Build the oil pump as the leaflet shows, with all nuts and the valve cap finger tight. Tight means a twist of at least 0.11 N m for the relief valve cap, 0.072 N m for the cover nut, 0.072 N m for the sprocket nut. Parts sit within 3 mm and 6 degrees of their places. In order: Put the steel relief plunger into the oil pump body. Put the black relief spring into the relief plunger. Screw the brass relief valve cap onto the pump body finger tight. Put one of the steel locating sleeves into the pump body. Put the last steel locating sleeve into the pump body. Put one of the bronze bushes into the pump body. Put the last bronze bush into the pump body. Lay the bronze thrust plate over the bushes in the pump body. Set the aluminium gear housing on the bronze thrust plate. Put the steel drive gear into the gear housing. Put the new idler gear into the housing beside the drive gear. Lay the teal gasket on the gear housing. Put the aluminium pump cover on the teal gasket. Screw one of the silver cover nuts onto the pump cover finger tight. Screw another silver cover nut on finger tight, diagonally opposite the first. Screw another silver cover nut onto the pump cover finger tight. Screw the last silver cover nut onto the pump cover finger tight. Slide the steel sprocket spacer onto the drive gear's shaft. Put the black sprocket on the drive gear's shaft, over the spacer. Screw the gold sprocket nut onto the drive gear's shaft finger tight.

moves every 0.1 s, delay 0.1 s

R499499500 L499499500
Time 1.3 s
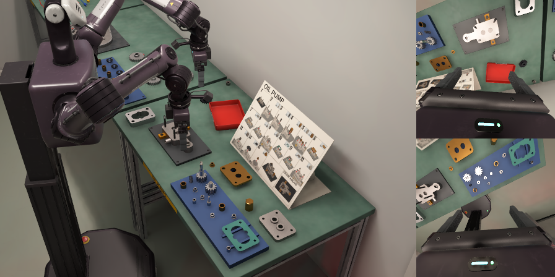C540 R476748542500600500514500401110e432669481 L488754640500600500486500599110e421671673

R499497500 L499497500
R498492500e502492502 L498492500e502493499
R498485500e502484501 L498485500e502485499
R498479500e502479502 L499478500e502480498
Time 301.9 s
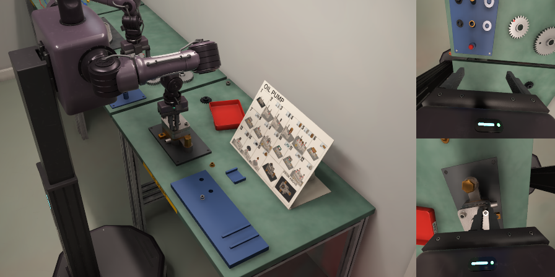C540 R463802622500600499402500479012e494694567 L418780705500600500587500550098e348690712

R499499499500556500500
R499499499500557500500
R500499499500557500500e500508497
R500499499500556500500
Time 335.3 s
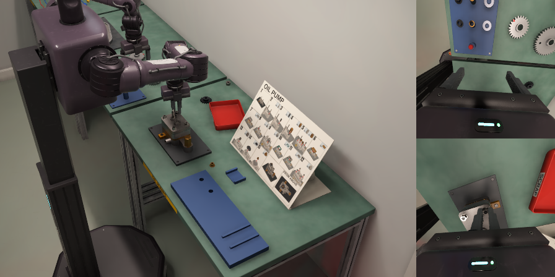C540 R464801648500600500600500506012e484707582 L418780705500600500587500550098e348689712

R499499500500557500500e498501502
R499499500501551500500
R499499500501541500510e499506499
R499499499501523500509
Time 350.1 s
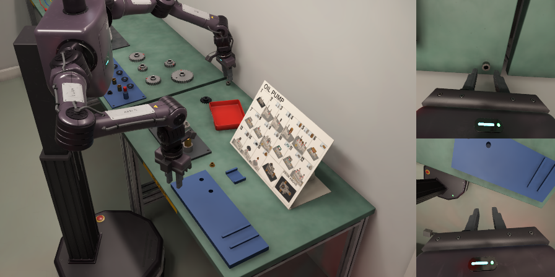C540 R470780521500600500582500442029e414689478 L521816738515599508451500587037e448711712

hold
hold
hold
hold
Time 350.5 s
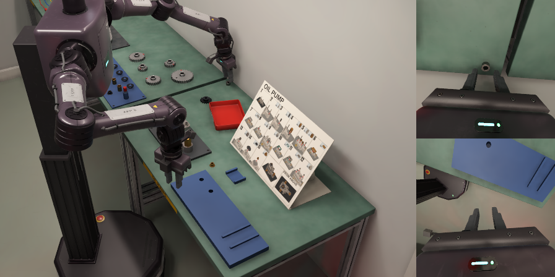C540 R470780521500600500582500442029e413689478 L521817739515598508451500587037e448712711

hold
hold
L498499498
hold
hold
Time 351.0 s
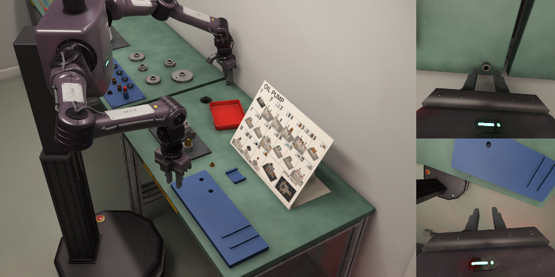C540 R470780521500600500582500442029e414689478 L522817738515598508451500587037e448712711

L497498499
hold
hold
L498502500
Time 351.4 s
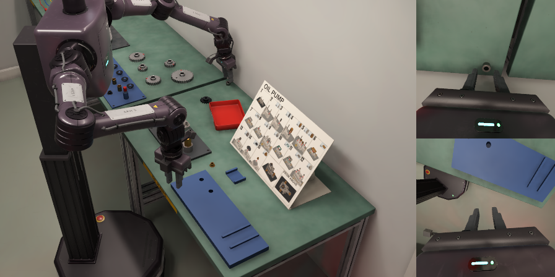C540 R470780521500600500582500442029e414689478 L521817738515598508451500587037e448711712

L497505500500500501500
L497509499
L497512499
L497511499
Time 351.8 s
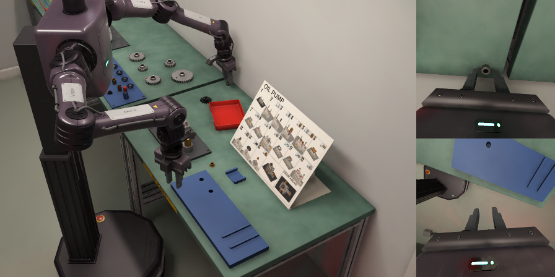C540 R470780521500600500582500442029e414689478 L521821738514599508451500587037e450715708

L498506499
L497502499
hold
hold
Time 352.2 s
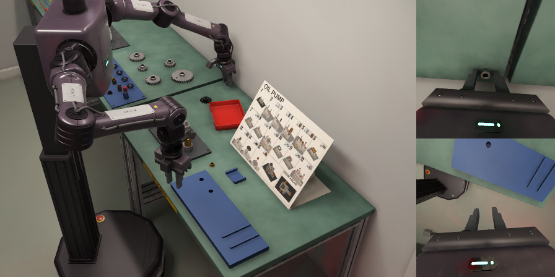C540 R470780521500600500582500442029e414689478 L521823738514599508451500587037e450717706

L498499499500500499463
hold
hold
hold
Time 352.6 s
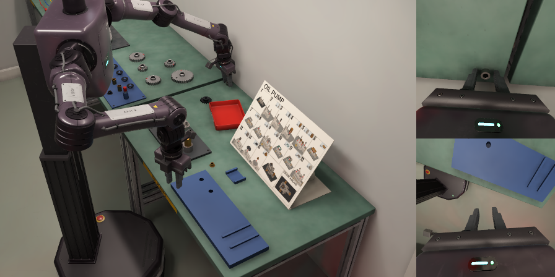C540 R470780521500600500582500442029e414689478 L521824738515599508451500587037e450717707

hold
hold
hold
L498498499
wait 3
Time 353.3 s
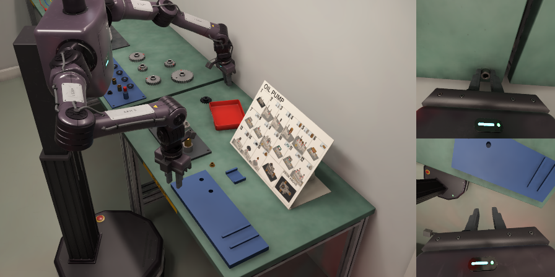C540 R470780521500600500582500442029e414689478 L521823738515599508451500587020e450717707

L497493499
L496487497500501501500
L492480490500505501500e491480519
L487476480500509500500e482473529
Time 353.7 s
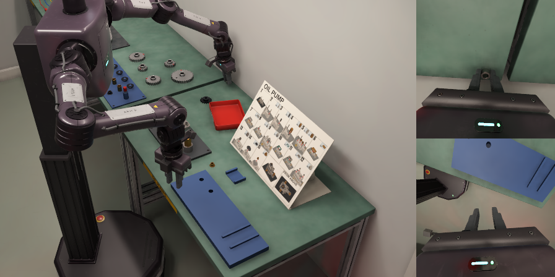C540 R470780521500600500582500442029e414689478 L520819736515599508454500589020e447711713

L480475470500513500500
L475476461499517500500
L473479455499520500500
L472482452500521500500
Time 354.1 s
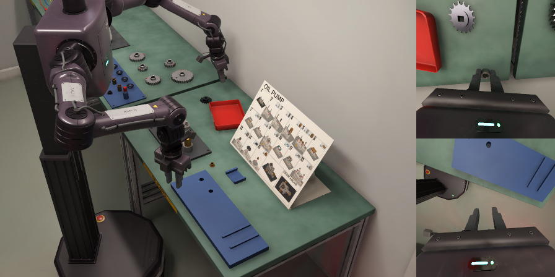C540 R470780521500600500582500442029e414689478 L510808721517598504477500597020e434701726

L472484451500522500500
L472485451499522501500
L472485452499521501500e494492504
L471485452500521501500
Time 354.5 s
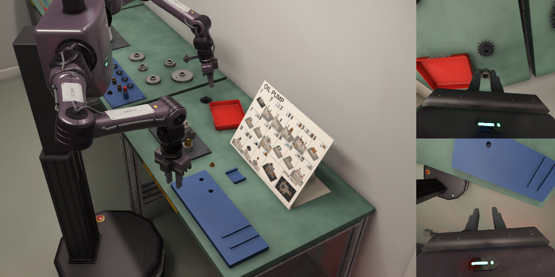C540 R470780521500600500582500442029e414688478 L500802702517598499506500600020e428699730

L470485452500522500500
L471484453499522500500
L471484454499521500500
L471485453500521500500
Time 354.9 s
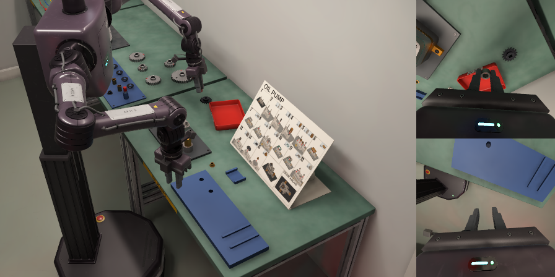C540 R470780521500600500582500442029e414688478 L485795678516598493542500591020e426696731

L471485453500521501500e515497493
L471485452500522501500e519496492
L471485453500522500500e522497487
L471485454500521500500e525497486
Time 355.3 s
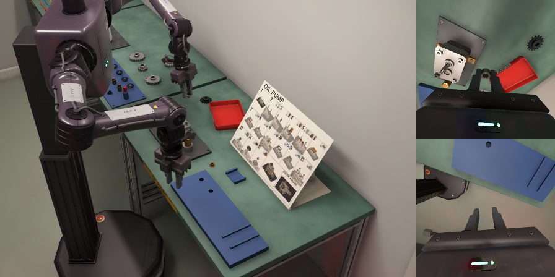C540 R470780521500600500582500442029e414689478 L472788657513599489570500572020e433695728

L473488458499519500500e525498483
L476493463499517501500
L482499474500512501500
L488503484500508500500
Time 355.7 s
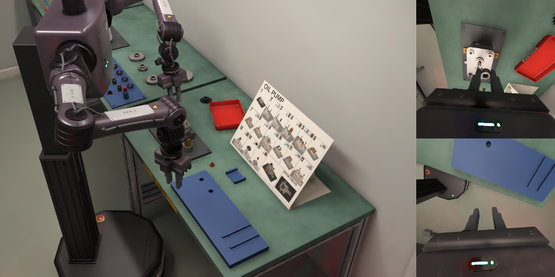C540 R470780520500600500582500442029e414689478 L462785641509599486585500552020e443695720

L493505492
L497506498
hold
hold
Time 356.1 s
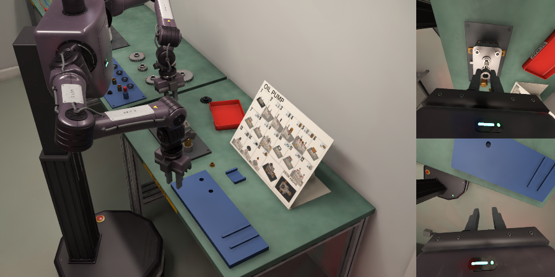C540 R470780521500600500582500442029e414689478 L461787639508599485587500550020e445696718

hold
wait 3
L500500502
L500500503
L499500502
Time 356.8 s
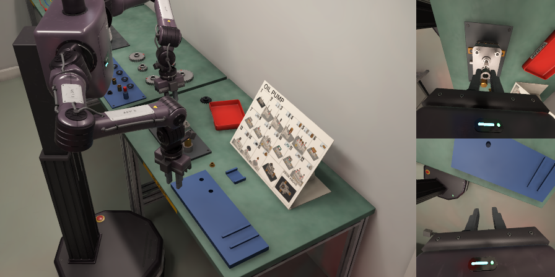C540 R470780520500600500582500442029e414689478 L461787639508599485587500550020e445696719

hold
hold
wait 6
L498500501
L498502501
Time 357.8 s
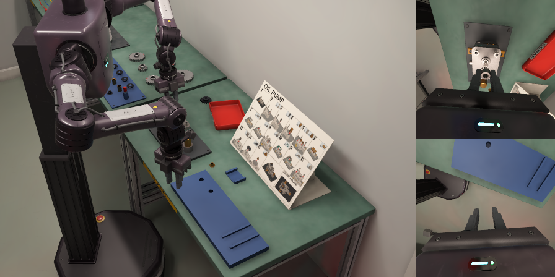C540 R470780521500600500582500442029e414689478 L461787639508599485587500550020e445696719

L498504501
L499505501
L499505501
L499505501
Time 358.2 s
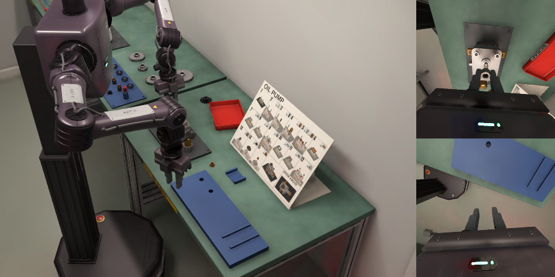C540 R470780521500600500582500442029e414689478 L461790639508599485587500550020e445697719

L499505501
L499505501
L499505501
L499505500
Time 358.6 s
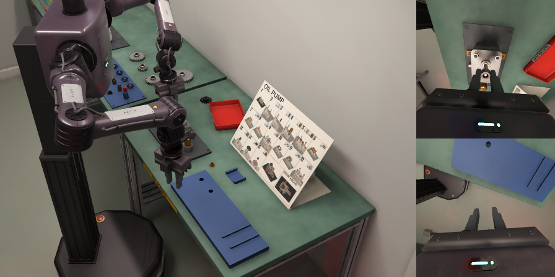C540 R470780521500600500582500442029e414689478 L461792639508599485587500550020e445699719

L499505500
L499505501
L499505501
L499505501
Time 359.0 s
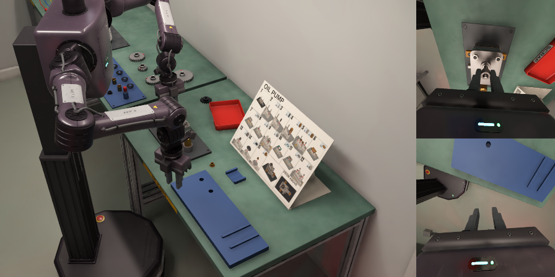C540 R470780520500600500582500442029e414689478 L461794639508599485587500550020e445700718

L499505501
L499505501
L498505501
L498505501
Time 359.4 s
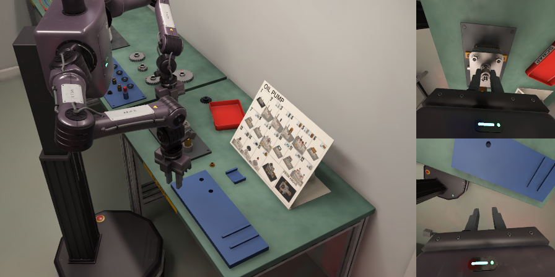C540 R470780520500600500582500442029e414689478 L461797639508599485587500550020e445701718

L499505501
L499505501
L499504501
hold
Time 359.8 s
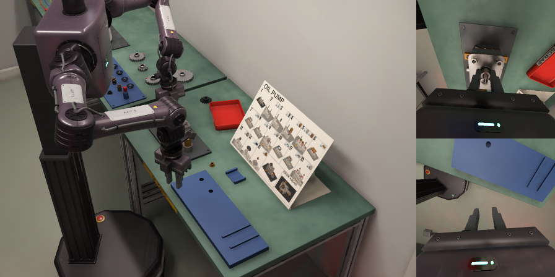C540 R470780520500600500582500442029e414689478 L461799639508599485587500550020e445702718

hold
L498501501500500500510
hold
hold
L499501501
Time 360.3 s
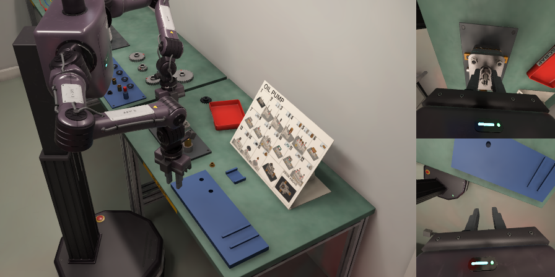C540 R470780521500600500582500442029e414689478 L461800639508599485587500550030e445703718

L499498501
L499492500
L500484501
L501477503e499486503
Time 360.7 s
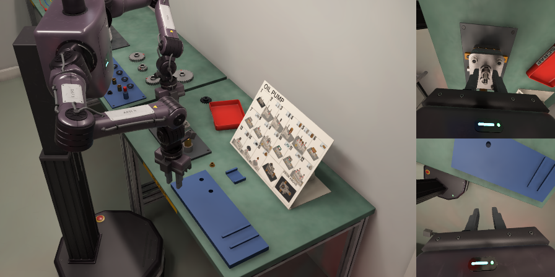C540 R470780521500600500582500442029e414689478 L461796639508599485587500550030e445701718

L503475507
L506479515501500501500
L510486525502500501503
L516499534502500501500
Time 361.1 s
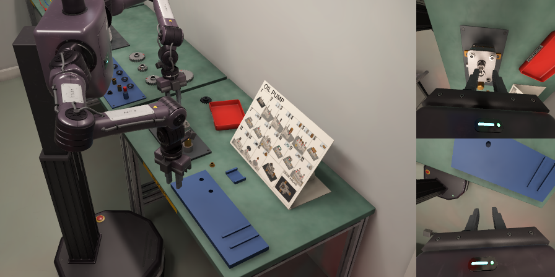C540 R470780520500600500582500442029e414689478 L463788644508599486587500550030e442696721

L519510540502499502505
L520516543503499502500
L521519544503499501508e490499506
L522520544503499501500
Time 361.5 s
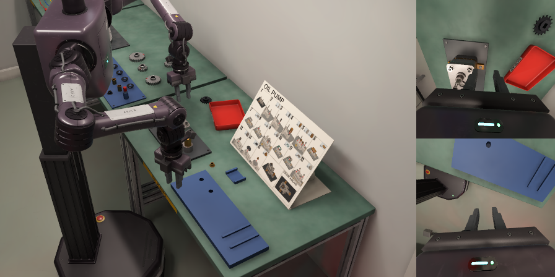C540 R470780521500600500582500442029e414689478 L474794664505599490586501551038e433695727

L522519544503499501503
L520519543503500502500
L521519543503500502500
L521520543503499501500
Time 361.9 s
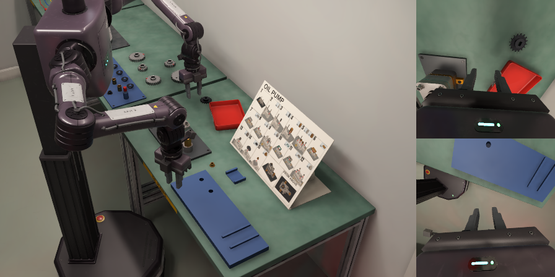C540 R470780521500600500582500442029e414688478 L484803683502600495586501551041e432697728

L520520542503499501500
L518520538503499501500e514505491
L516519531503499500500
L511517523502500500500
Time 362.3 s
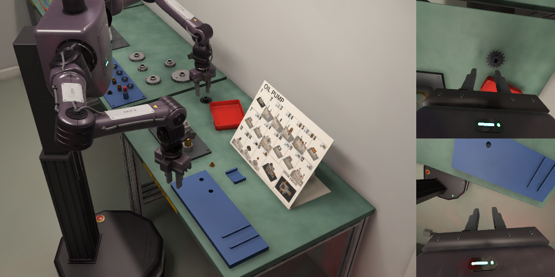C540 R470780521500600500582500442029e414689478 L493812700500600499585500552041e437699725

L505514514
L502510506
L500506502
hold
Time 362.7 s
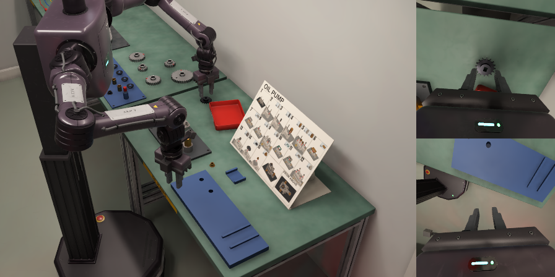C540 R470780521500600500582500442029e414689478 L494817704500600499585501552041e438702723

L499500500
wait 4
L499499499
hold
hold
L498502500501500500500
L498504500
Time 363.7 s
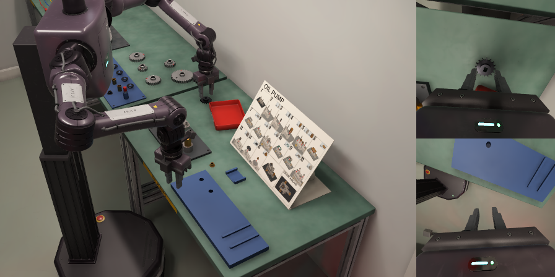C540 R470780521500600500582500442029e414689478 L494818704500600500585500552041e439702723

L498508500
L498510501
L498509501
L498506500
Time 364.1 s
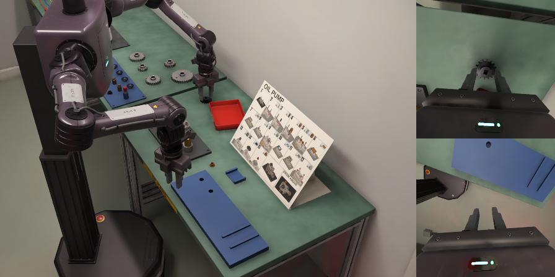C540 R470780521500600500582500442029e414689478 L494821704500600500585500552041e440703722

hold
L499500500
L499499500500500500460
hold
hold
